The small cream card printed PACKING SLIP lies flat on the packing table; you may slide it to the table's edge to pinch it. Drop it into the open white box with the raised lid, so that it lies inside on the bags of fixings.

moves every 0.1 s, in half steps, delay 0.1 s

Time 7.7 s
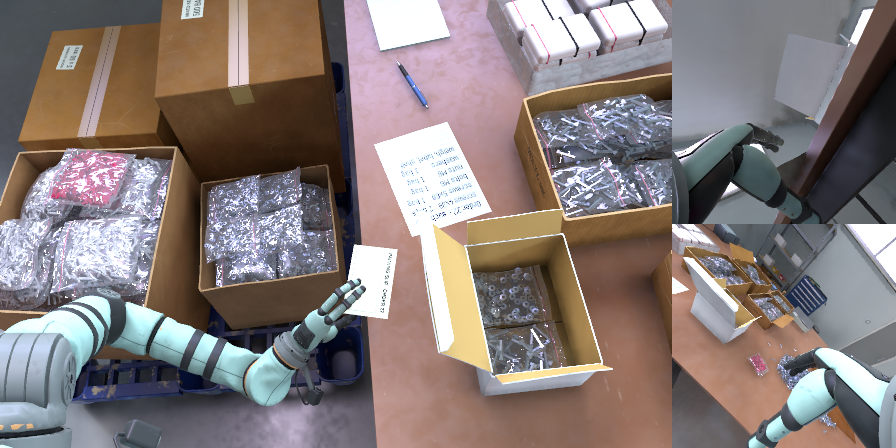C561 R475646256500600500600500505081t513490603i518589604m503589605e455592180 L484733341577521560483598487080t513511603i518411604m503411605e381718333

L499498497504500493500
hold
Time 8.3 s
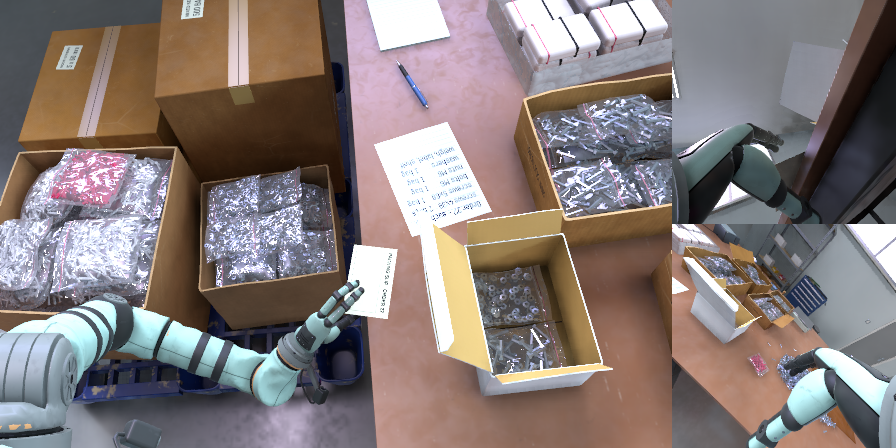C561 R475646256500600500600500505081t513490603i518589604m503589605e455592180 L484733341578514561489599491080t513510603i518411604m503411605e382720331

L495496497t500495501i500505500m500505500
L495496497i500505500m500505500
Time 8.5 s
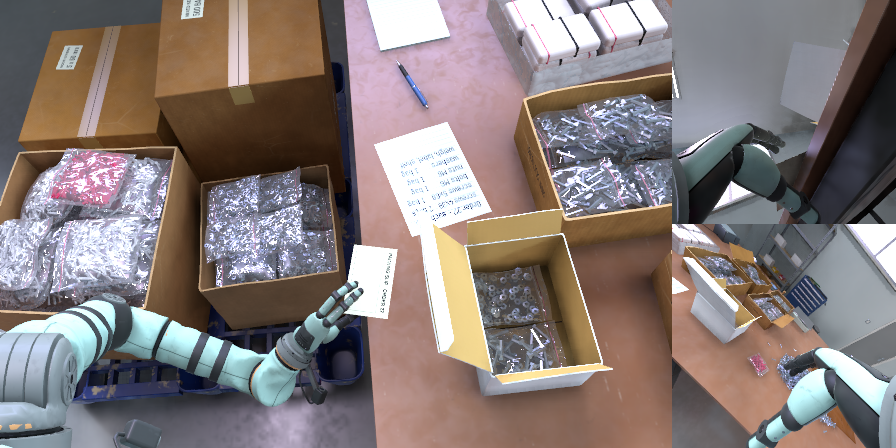C561 R475646256500600500600500505081t513490603i518589604m503589605e455592180 L484733341578514561489599491079t513507604i518416605m503414605e382720331

L495496497t500497500i500505500m500505500
Lt500497500i500505500m500505500
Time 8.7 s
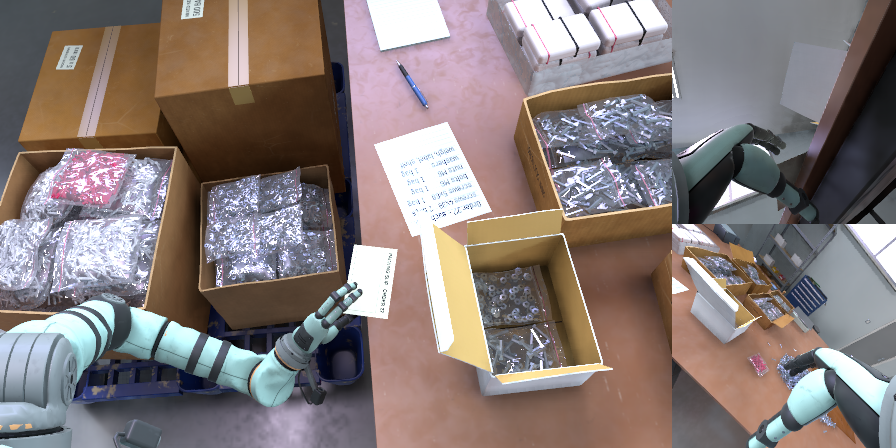C561 R475646256500600500600500505081t513490603i518589604m503589605e455592180 L483733340578514561489599491074t513505604i518419605m504418605e382720331

L497496498i500505500m500505500
L497496498t500498499i500505500m500505500
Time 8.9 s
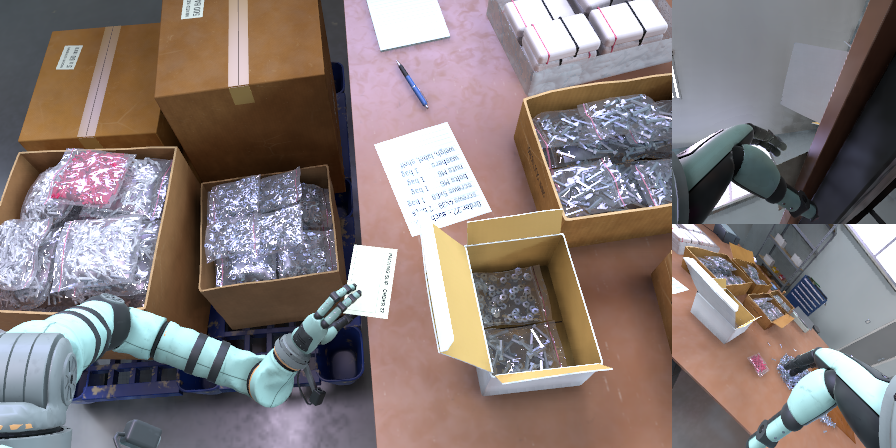C561 R475646256500600500600500505081t513490603i518589604m503589605e455592180 L483733340578514561489599491068t513502605i518422605m504421605e381719331

L497498498t500497500i500505500m500505500
Lt500496500i500505500m500505500
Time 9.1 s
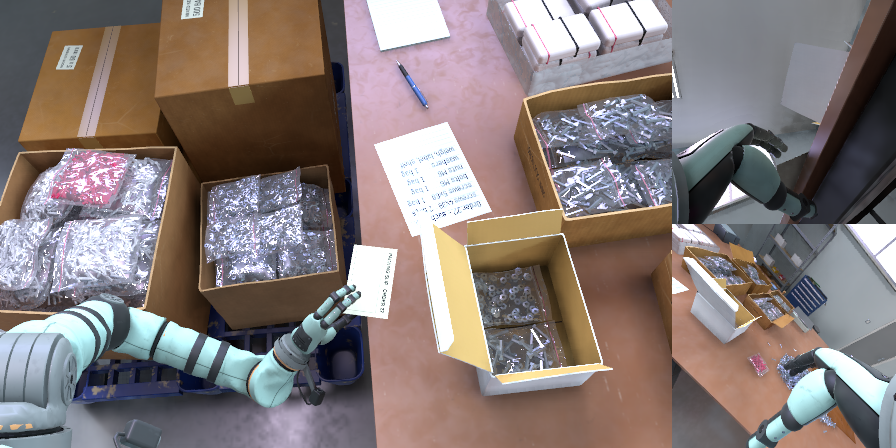C561 R475646256500600500600501505081t513490603i518589604m503589605e455592180 L483733340578514561489599491064t513501605i518425605m504424605e381719331

Lt500495500i500505500m500505500
Li500505500m500505500
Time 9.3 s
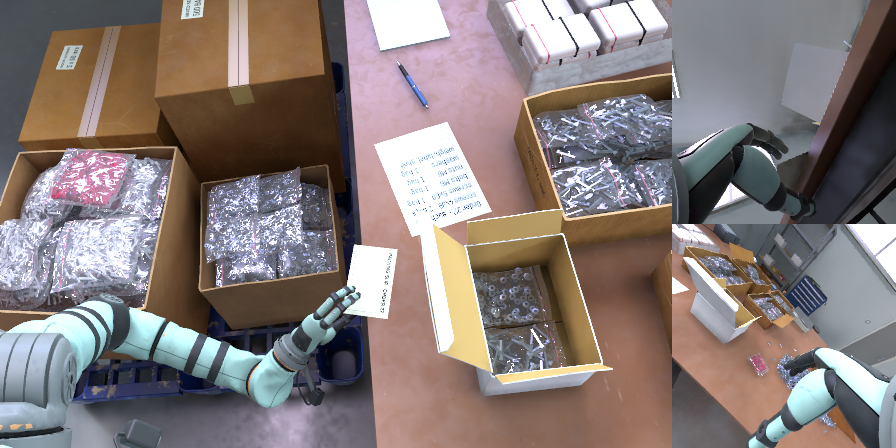C561 R475646256500600500600500505081t513490603i518589604m503589605e455592180 L483734340578514561489599491059t513499605i518428605m504427605e381720331

Lt500496500i500505500m500505500
Lt500495500i500505500m500505500
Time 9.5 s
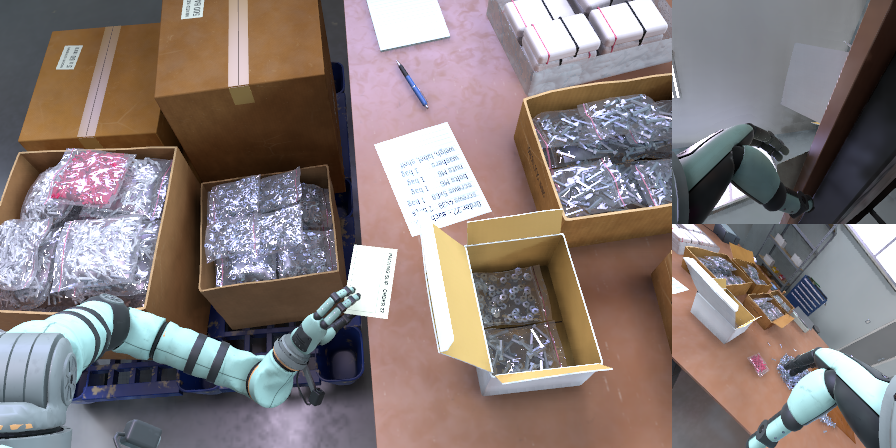C561 R475646256500600500600500505081t513490603i518589604m503589605e455592180 L483734340578514561489599491053t513496605i518431605m504430605e381720331

L498492496i500505500m500505500
L496470495t500495500i500505500m500505500
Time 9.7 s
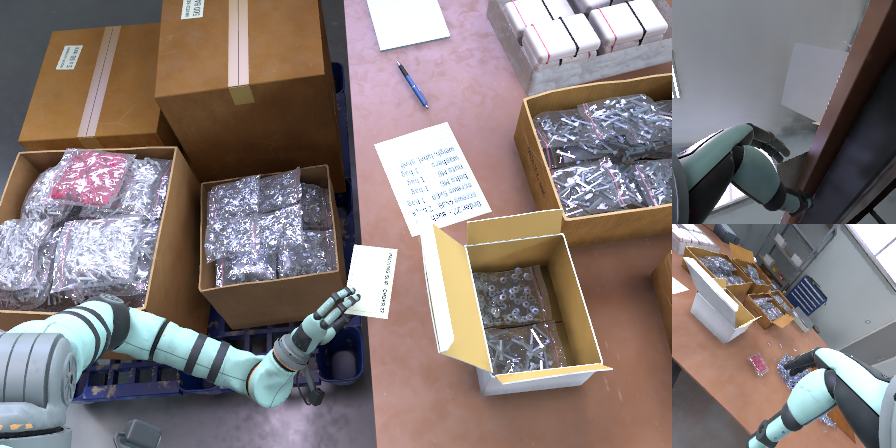C561 R475646256500600500600500505081t513490603i518589604m503589605e455592180 L483734340578514561489599491047t513494605i518434605m504433605e381720331

L495446497497498501500t500495500i500505500m500505500e491486518
L496422495493494500500t500495500i500505500m500505500e489486517
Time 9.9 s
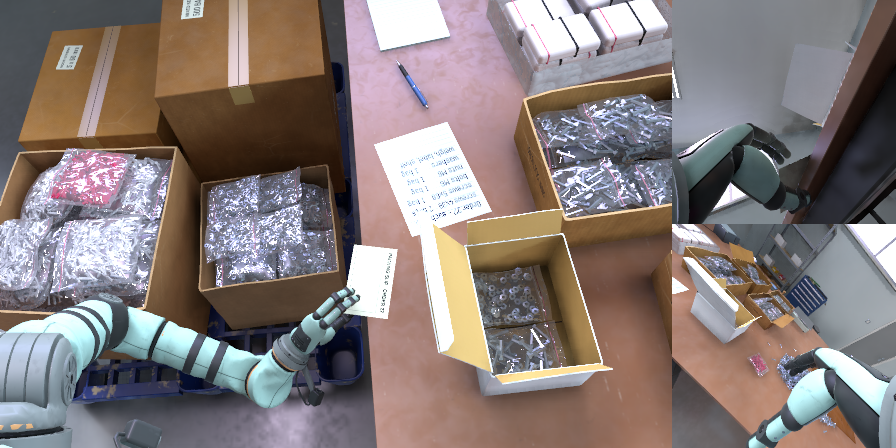C561 R475646256499600500600501505081t513490603i518589604m503589605e455592180 L482731340578514561489599491042t513491605i518438605m504436605e380719332

L498402492490490501500t500495500i500505500m500505500e494492510
L504392490488488500500t500495500i500505500m500505500e504500500
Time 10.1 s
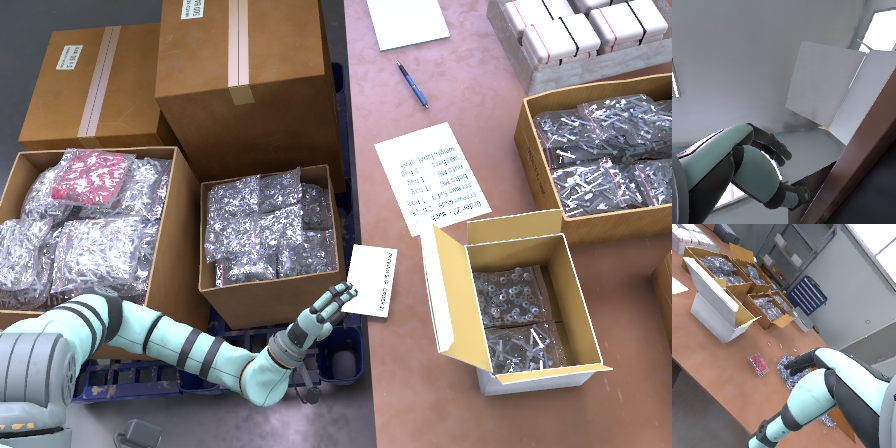C561 R475646256500600500600501504081t513490603i518589604m503589605e455592180 L482723339577516562489599488035t513488605i517441605m504439605e379717334

L508390488487486499500t500495500i500505500m500505500e521512490
L508390488485482498500t500495500i500505500m500505500e537520483
